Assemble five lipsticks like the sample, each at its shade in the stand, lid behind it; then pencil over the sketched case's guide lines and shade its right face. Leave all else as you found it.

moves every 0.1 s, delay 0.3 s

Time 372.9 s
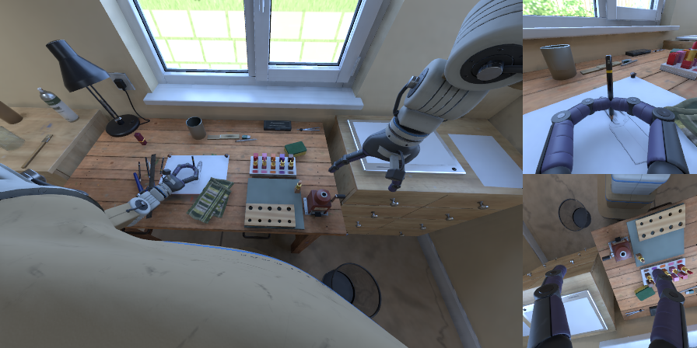C557 R564593308500600500407500537126t500426646i500574647e598512270 L425659363553517583585500447000t500509630i500494631e398596272

hold
L498499497
L499499496
hold
L500499496
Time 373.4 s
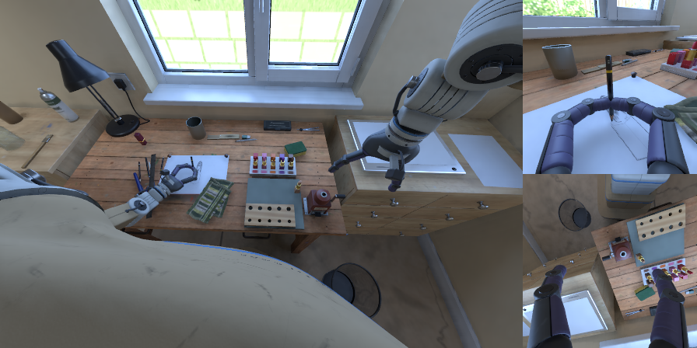C557 R564593308500600500407500537126t500426646i500574647e598513270 L423659363553517583585500447000t500509630i500494631e398596271

L500499496
L500499495
L501499495
L501499496
L501499496
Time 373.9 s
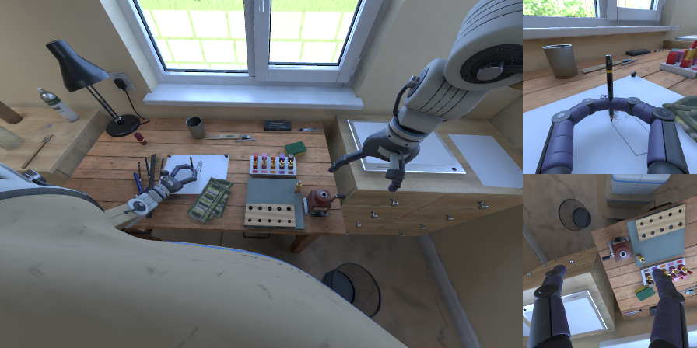C557 R564593308500600500407500537126t500426646i500574647e598512270 L423659362552517583585500447000t500509630i500494631e397596271

L501499496
L501499496
L500499496
L500499496
L500499496
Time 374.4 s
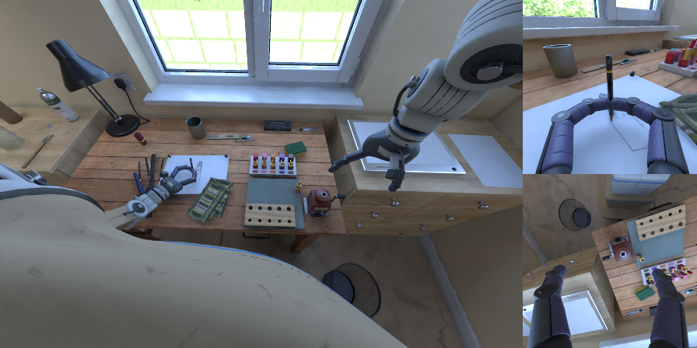C557 R564593308500600500407500537126t500426646i500574647e598513270 L423659361552517583585500447000t500509630i500494631e397595269

L500499496
L501499496
L501499496
L500499496
L500499496
